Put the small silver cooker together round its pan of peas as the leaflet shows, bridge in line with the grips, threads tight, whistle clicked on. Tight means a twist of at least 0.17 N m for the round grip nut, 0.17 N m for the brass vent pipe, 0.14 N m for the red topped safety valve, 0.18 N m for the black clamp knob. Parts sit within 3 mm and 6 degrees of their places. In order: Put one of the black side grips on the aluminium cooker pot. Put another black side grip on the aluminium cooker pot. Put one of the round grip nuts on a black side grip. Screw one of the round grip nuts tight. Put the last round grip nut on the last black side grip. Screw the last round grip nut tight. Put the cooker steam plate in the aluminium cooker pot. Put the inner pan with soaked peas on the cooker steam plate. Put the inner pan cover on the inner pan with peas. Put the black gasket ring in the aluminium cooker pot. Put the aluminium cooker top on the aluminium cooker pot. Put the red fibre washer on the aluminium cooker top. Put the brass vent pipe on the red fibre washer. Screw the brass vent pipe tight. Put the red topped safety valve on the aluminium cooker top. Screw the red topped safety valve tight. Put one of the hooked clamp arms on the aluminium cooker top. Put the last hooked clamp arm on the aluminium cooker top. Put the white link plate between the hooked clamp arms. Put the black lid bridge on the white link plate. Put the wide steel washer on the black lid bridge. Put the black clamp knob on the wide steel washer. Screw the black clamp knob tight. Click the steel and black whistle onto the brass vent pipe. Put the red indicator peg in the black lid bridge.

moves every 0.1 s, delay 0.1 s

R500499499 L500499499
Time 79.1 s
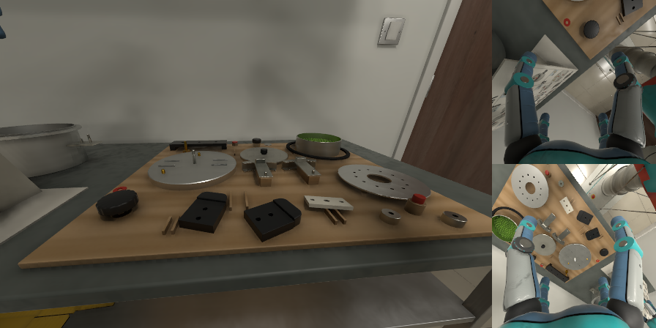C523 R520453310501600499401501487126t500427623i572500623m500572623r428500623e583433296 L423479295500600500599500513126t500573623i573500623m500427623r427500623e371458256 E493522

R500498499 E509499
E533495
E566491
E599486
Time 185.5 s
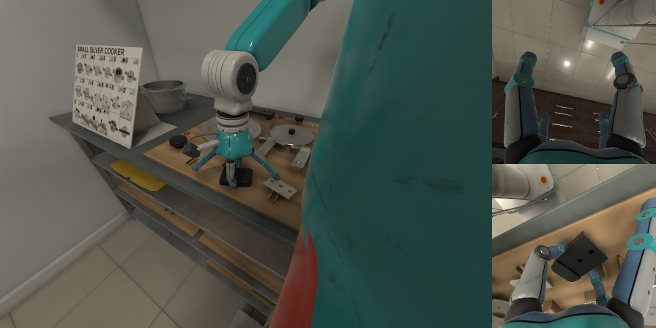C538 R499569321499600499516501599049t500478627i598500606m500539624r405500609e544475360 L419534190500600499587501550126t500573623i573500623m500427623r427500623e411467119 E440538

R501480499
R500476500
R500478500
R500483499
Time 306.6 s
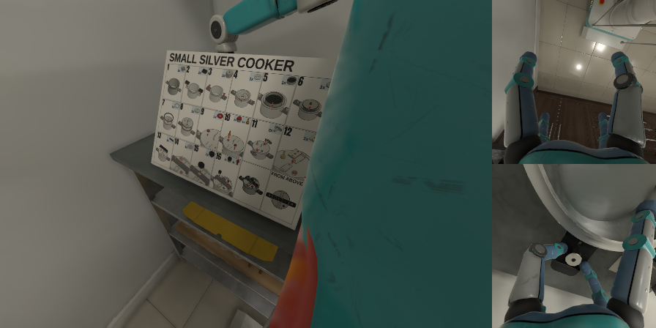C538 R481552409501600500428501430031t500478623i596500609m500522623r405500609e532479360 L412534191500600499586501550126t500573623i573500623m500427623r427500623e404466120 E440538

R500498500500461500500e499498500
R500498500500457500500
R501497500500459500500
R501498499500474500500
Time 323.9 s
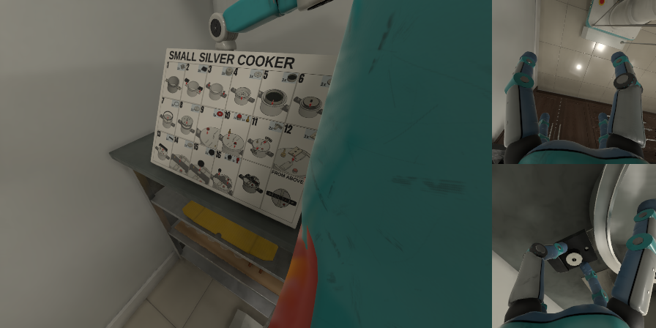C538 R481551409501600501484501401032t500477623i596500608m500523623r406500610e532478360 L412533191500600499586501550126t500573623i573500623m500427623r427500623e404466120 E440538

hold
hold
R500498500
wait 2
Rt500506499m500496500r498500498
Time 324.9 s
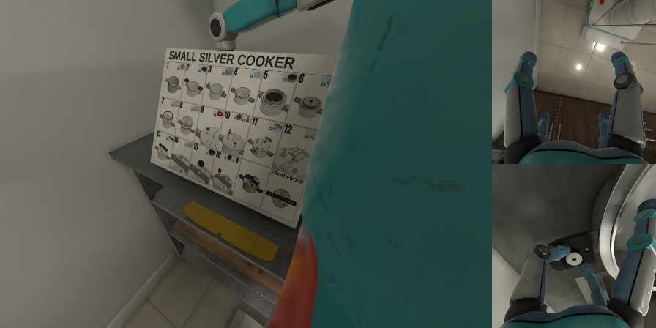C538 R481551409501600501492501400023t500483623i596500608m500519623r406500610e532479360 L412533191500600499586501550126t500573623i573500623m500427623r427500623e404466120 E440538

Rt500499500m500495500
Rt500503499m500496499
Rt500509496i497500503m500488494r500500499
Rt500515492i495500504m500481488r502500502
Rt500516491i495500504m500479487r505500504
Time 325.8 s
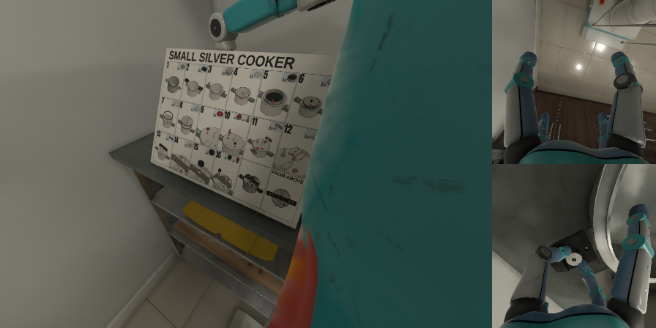C538 R481551409501600501471501404017t500485623i589500614m500515623r412500616e532479360 L412533191500600499586501550126t500573623i573500623m500427623r427500623e404466120 E440538

R501498499500536500500i494500504
R501498499500536501500i494500504
R501498499500528501500i494500503r502500501
R501498499500513500500
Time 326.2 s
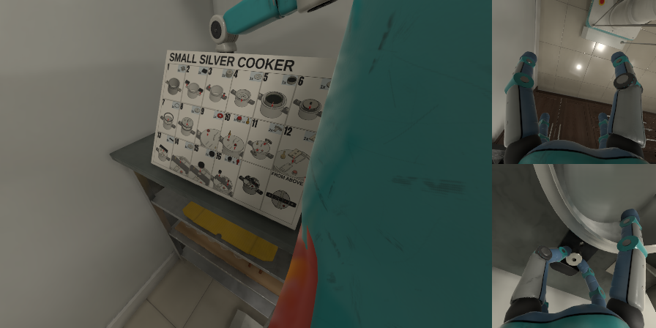C538 R482551409501600500427501431017t500485623i583500619m500515623r415500617e533478361 L414532191500600499586501551126t500573623i573500623m500427623r427500623e406465121 E440538

Rr503500502
Ri497500502r503500502
R501498499500500500500i496500502
Rr501500500
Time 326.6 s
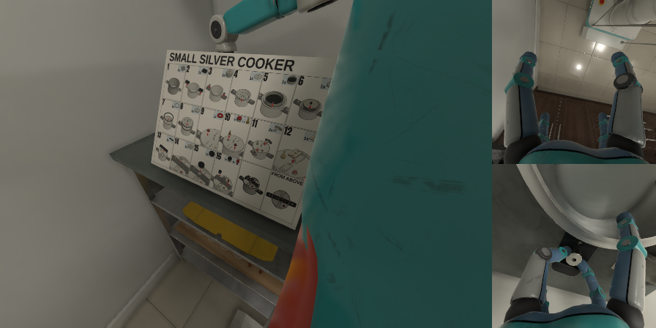C538 R482551409501600500423501436017t500485623i579500621m500515623r418500619e533478361 L414532191500600499586501551126t500573623i573500623m500427623r427500623e406465121 E440538

Ri499500500
Rt500508496m500489494
Rt500501500i502500499m500499500r499500500
Rt500498500m500501500r500500501
Rt500497500m500502500
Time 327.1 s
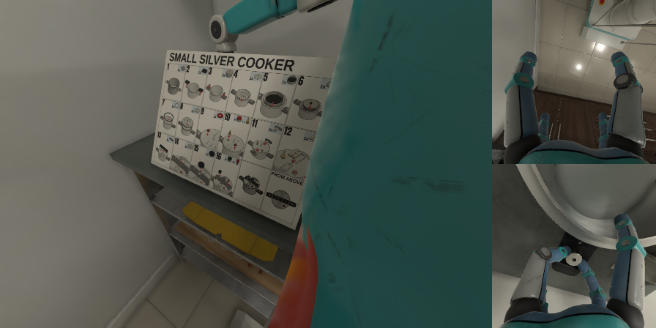C538 R482550409501600500423501436018t500485623i576500621m500516623r418500619e533478361 L414532191500600499586501551126t500573623i573500623m500427623r427500623e406465121 E440538

Rt500496499m500503499r501500501
Rt500495500i506500497m500505500r496500497
Ri511500494m500505500r492500494
Ri511500493
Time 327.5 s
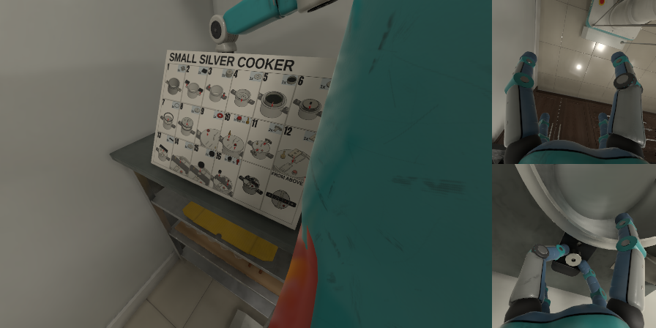C538 R481552408501600500423501436026t500480623i578500621m500519623r418500619e532479360 L412534191500600499586501550126t500573623i573500623m500427623r427500623e404466120 E440538

Ri511500492r487500490
Ri509500493
R500498500500496500500i508500494
R500498500500488500500
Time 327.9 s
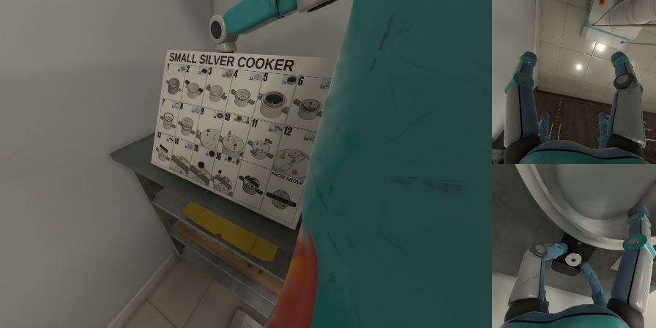C538 R481552408501600500423501436032t500478623i591500612m500522623r410500614e532479360 L412534191500600499586501550126t500573623i573500623m500427623r427500623e404466120 E440538

R500499500500478500500
R501499500500466500500r497500497
R501498500500459500500r497500497e500498500
R501498499500457500500
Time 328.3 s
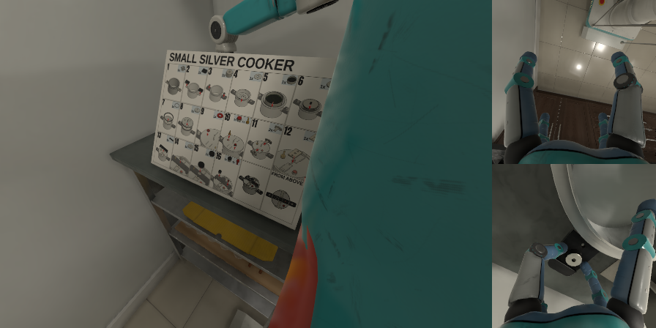C538 R481552409501600501447501415032t500478623i596500609m500523623r407500611e532480360 L412534191500600499586501550126t500573623i573500623m500427623r427500623e404466120 E440538

R500498499500466500500r498500498
R501498500500483500500
Rr498500498
Rr498500498
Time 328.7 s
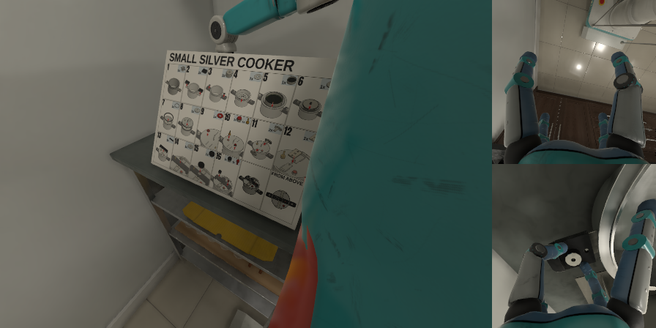C538 R481552408501600501492501400032t500478623i596500609m500523623r408500612e532480360 L412534191500600499586501550126t500573623i573500623m500427623r427500623e404466120 E440538

Rr498500498
Rt500505500m500496500r495500496
hold
Rt500505500m500496500
Rt500505500m500495500
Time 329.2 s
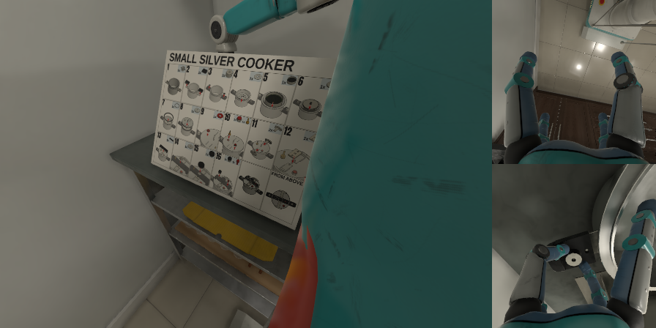C538 R481552408501600501492501400025t500482623i596500609m500520623r406500610e532480360 L412534191500600499586501550126t500573623i573500623m500427623r427500623e404466120 E440538

Rt500505500
Rt500501500m500495500
Rt500502499m500498499
Rt500508496i499500501m500490495r501500500
Rt500514492i496500503m500482490r503500503
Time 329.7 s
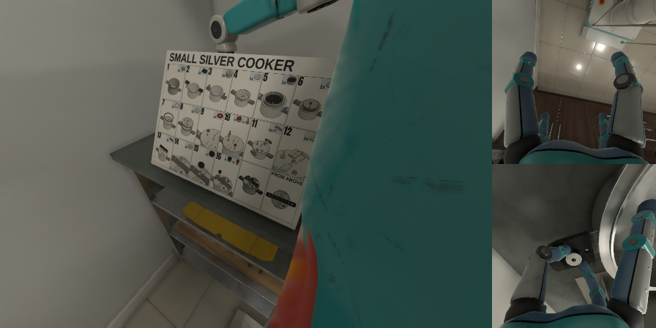C538 R481552409501600501492501400020t500484624i596500609m500517623r404500609e532480360 L412534191500600499586501550126t500573623i573500623m500427623r427500623e404466120 E440538

Rt500517490i494500505m500478487r506500505
R500498499500508500500r506500505
R500498499500522500500i495500504r506500504
R501499499500532500500i495500504r505500504
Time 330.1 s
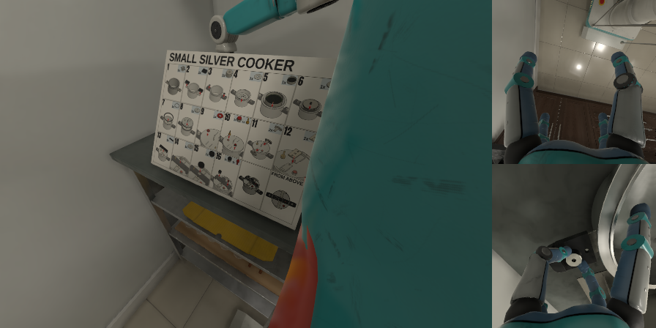C538 R481552409501600501477501403017t500486623i590500614m500516622r411500615e532480360 L412534191500600499586501550126t500573623i573500623m500427623r427500623e404466120 E440538

R501499499500535500500i494500504
R500498499500535500500i495500504r505500503
R500498499500536500500r503500502e500496500
R500498499501528500500i497500502
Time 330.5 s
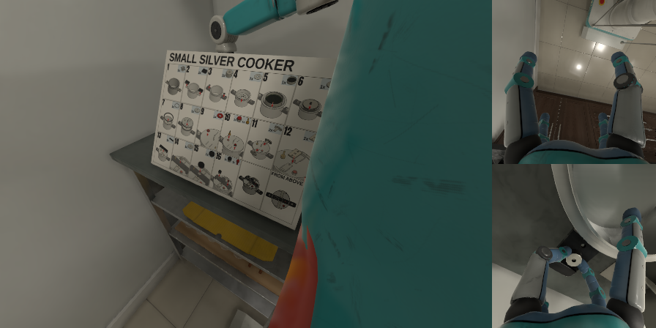C538 R481552409502600500436501423017t500486623i585500617m500515622r416500618e532480360 L412534191500600499586501550126t500573623i573500623m500427623r427500623e404466120 E440538

R500498499501513500500i498500501r502500501
R500498499500503501500
hold
Ri498500501r502500501
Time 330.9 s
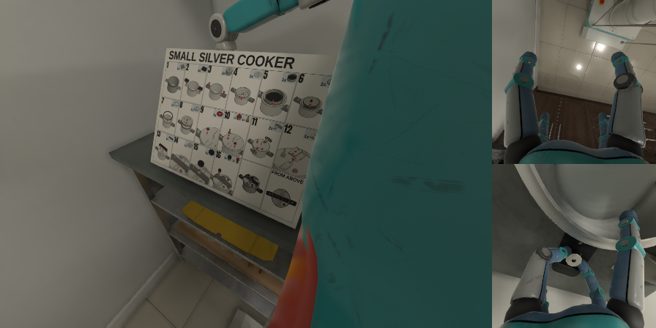C538 R481551409501600501423501437017t500486623i582500619m500515622r419500619e532478361 L412533191499600499586501550126t500573623i573500623m500427623r427500623e404466120 E440538

Rt500508496i499500501m500489494r501500500
Rt500501500i501500500m500499500r499500500
Rt500499500i501500500m500501500
Rt500498500m500503500
Rt500497499m500504500
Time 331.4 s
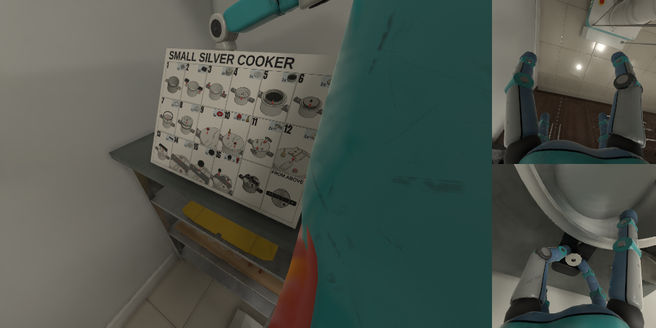C538 R481551408501600501423501437020t500483624i583500619m500517623r417500619e532478361 L412533191500600499586501550126t500573623i573500623m500427623r427500623e404466120 E440538

Rt500495499i504500497m500505500r496500497
Rt500494499r493500495
Rt500496500i509500493
Ri510500492r488500491
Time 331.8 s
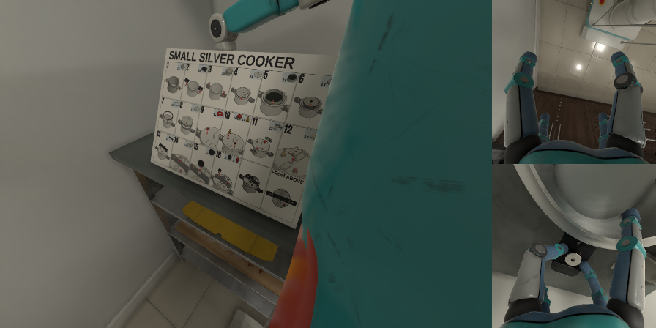C538 R481551408501600501423501437030t500478622i585500617m500521623r416500618e532478361 L412533191500600499586501550126t500573623i573500623m500427623r427500623e404466120 E440538

Rt500500501i509500493
R501498500500496500500i506500495m500501500r492500494
R501498501500489500500
R500498501500478499500r498500498
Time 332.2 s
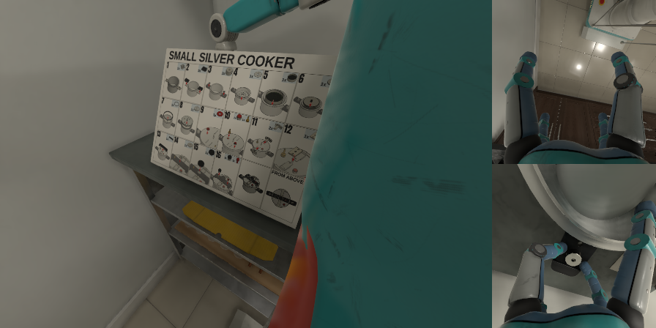C538 R481551409501600501426501433032t500477623i595500610m500522623r406500611e532478361 L412533191500600499586501550126t500573623i573500623m500427623r427500623e404466120 E440538

R500498500500465499500i501500499r498500498
R500498499500458500500
R501498500500456500500
R502498500500466500500
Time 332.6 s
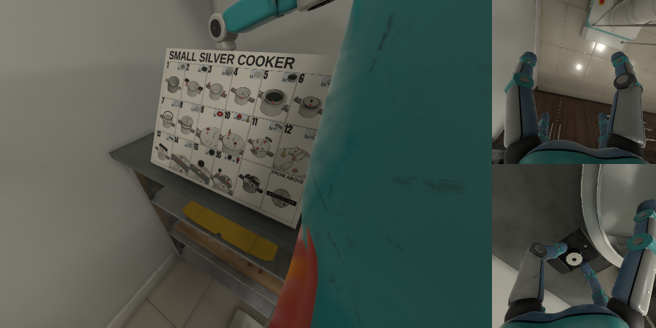C538 R482550409501600501478502403032t500477623i596500609m500523623r404500609e533477361 L414531191500600499586501551126t500573623i573500623m500427623r427500623e407464121 E440538

R501499499500484500500
R500498500500496500500
R500498500
hold
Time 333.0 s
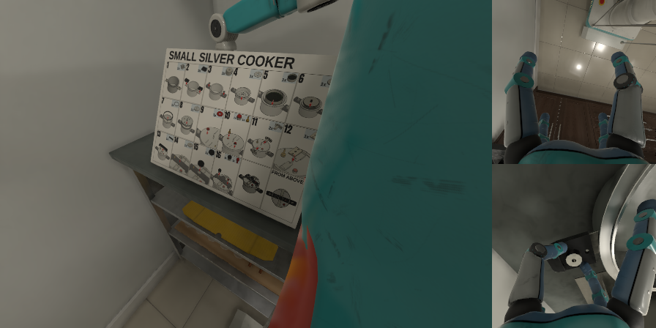C538 R481551409501600501492501400032t500477623i596500609m500523623r404500608e532479360 L412533191500600499586501550126t500573623i573500623m500427623r427500623e404466120 E440538

Rt500506500m500496501
hold
Rt500506500m500495500
Rt500506500m500494500
Rt500506500m500494500
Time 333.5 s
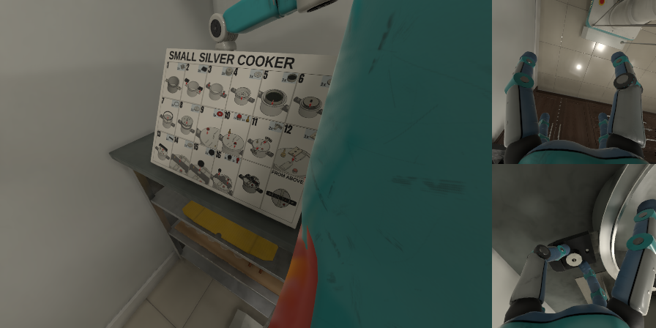C538 R481551409501600501492501400022t500483623i596500609m500519624r404500608e532479360 L412533191500600499586501550126t500573623i573500623m500427623r427500623e404466120 E440538

Rt500501500m500494500
R500499499500508500500t500506496i499500501m500491495r501500501e499496499
R500499499500522500500t500512493i496500503m500483490r505500504
R500499500500532500500t500518489i495500504m500478485
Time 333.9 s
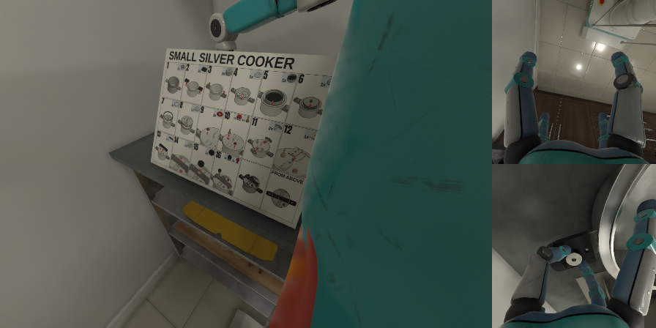C538 R481551409501600501487501401019t500484624i596500609m500516624r404500609e532479360 L412533191500600499586501550126t500573623i573500623m500427623r427500623e404466120 E440538

R500498500500535500500t500517490i495500504r505500504
R500498500501535501500i495500504m500478487r505500504
R500498500501535501500i495500504r505500504
R500498500500528500500t500516491i494500504r506500504
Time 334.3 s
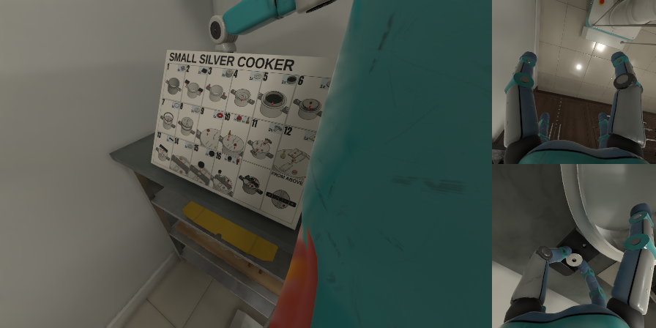C538 R481552409501600501441502419017t500486623i591500613m500515623r409500613e532479360 L412534191500600499586501550126t500573623i573500623m500427623r427500623e404466120 E440538

R500498500500514500500i494500504r506500504
Ri494500504r506500504
Ri494500503r506500503
Ri494500503r506500503
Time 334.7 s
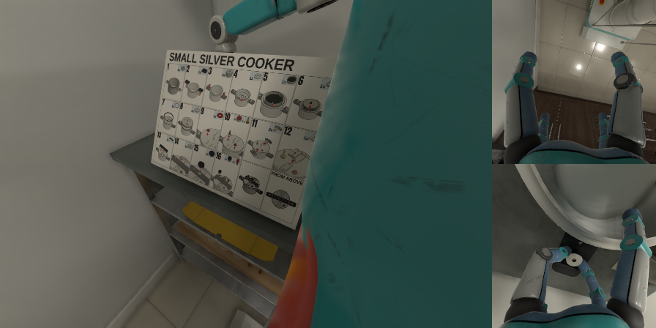C538 R481552409501600501422502437017t500486623i584500617m500515623r416500618e532479360 L412534191500600499586501550126t500573623i573500623m500427623r427500623e404466120 E440538

Rt500509496i499500501m500488495r501500501
Rt500501500i504500498m500499500r496500498
Rt500498500m500501500
Rt500497500m500503500
Rt500497499m500504499
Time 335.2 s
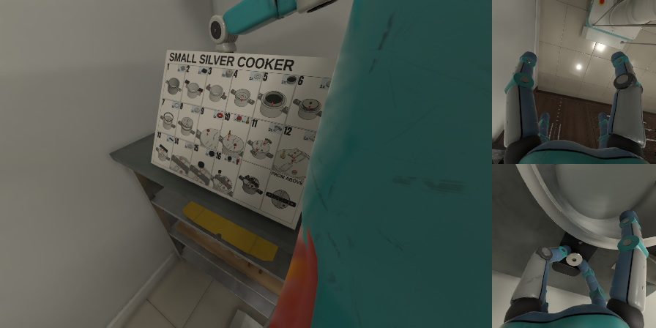C538 R481552409501600501423502437020t500484624i583500618m500517623r417500619e532479360 L412534191500600499586501550126t500573623i573500623m500427623r427500623e404466120 E440538

Rt500494499i504500498m500506499r496500497
Rt500495500i508500495m500505500r492500495
Ri509500493r491500493
R501498499500496500500i505500496m500501501r492500494
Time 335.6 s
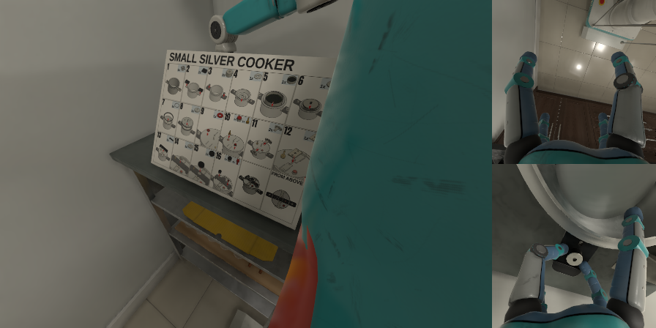C538 R481552409501600501423502437030t500478623i588500615m500522622r413500616e532479360 L412534191500600499586501550126t500573623i573500623m500427623r427500623e404466120 E440538

R500498499500489500500i503500497r494500495
R500498500500478500500i502500498
R500498500500465500500e498498500
R501498499500458500500i503500497
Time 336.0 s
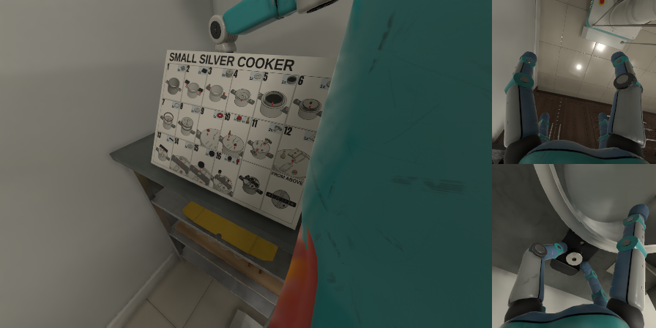C538 R481552409501600501440502420032t500477623i590500614m500523623r405500609e532479360 L412534191500600499586501550126t500573623i573500623m500427623r427500623e404466120 E440538

R501498499500456499500
R501498499500466499500
R500498500500483500500
hold
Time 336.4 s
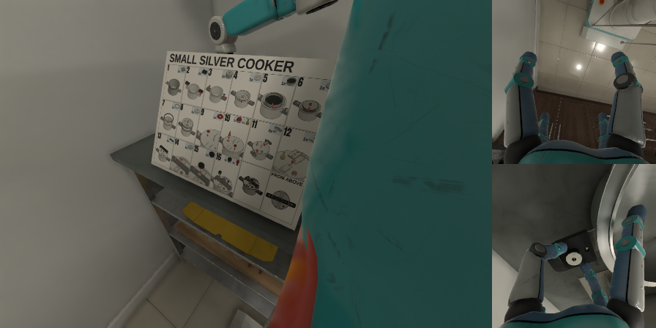C538 R483549410501600501488502401032t500477623i590500614m500523623r404500609e534477362 L415531193500600499586501551126t500573623i573500623m500427623r427500623e407463122 E440538

hold
hold
Rt500505500i507500494m500494500
hold
Rt500505500i506500495m500494500
